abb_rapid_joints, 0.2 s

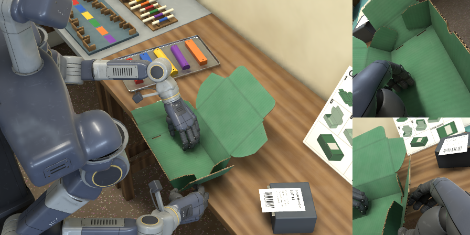R joints 14 -43 18 124 77 -52 -11, 312 -176 71, 37 77 -53, 90 -43 0, 41, tips 15 19 125, 21 75 125, 4 75 125, -13 75 122, -28 77 109. L joints 40 45 -80 89 71 -70 -49, 428 36 17, 1 0 -100, -4 100 0, 58, tips 15 -10 124, 21 -82 125, 4 -83 125, -12 -85 122, -27 -87 109. Torso joints 594. Base. Camera -173 -942 1259, 37 61 -70, 84 -54 -3
T_ROB_R: MoveAbsJ [13.9,-43.5,18.2,123.8,77.3,-52.4,-11.3], vmax, fine, tool0;
T_ROB_R: g_MoveTo 40.5;
T_ROB_R: Set_thumb [15.2,19.2,124.6];
T_ROB_R: Set_index [20.9,74.9,125.3];
T_ROB_R: Set_middle [3.8,74.7,125.5];
T_ROB_R: Set_ring [-12.8,75.4,121.8];
T_ROB_R: Set_little [-27.7,76.7,109.1];
T_ROB_L: MoveAbsJ [39.9,44.7,-80.2,88.6,71.2,-70.2,-49.3], vmax, fine, tool0;
T_ROB_L: g_MoveTo 58.0;
T_ROB_L: Set_thumb [14.8,-9.5,124.4];
T_ROB_L: Set_index [20.7,-81.9,124.8];
T_ROB_L: Set_middle [3.9,-83.2,124.5];
T_ROB_L: Set_ring [-12.4,-84.5,121.7];
T_ROB_L: Set_little [-27.1,-87.0,109.3];
Set_torso [594.1];
Set_base [0.0,0.0,0.0];

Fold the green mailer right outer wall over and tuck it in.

T_ROB_R: MoveAbsJ [14.6,-44.8,14.6,123.9,76.0,-49.6,-12.0], vmax, fine, tool0;
T_ROB_R: Set_thumb [15.2,19.0,124.3];
T_ROB_R: Set_index [20.9,73.7,126.1];
T_ROB_R: Set_middle [3.8,74.8,125.2];
T_ROB_R: Set_ring [-12.8,75.3,121.7];
T_ROB_R: Set_little [-27.7,77.0,109.1];
T_ROB_L: MoveAbsJ [40.5,43.5,-80.9,87.2,71.1,-69.4,-51.3], vmax, fine, tool0;
T_ROB_L: g_MoveTo 58.3;
T_ROB_L: Set_thumb [15.1,-10.4,124.9];
T_ROB_L: Set_index [20.9,-83.5,125.1];
T_ROB_L: Set_middle [4.0,-84.0,124.8];
T_ROB_L: Set_ring [-12.4,-84.3,121.7];
T_ROB_L: Set_little [-27.5,-86.4,109.3];
Set_torso [593.1];
Set_base [0.2,0.1,0.0];
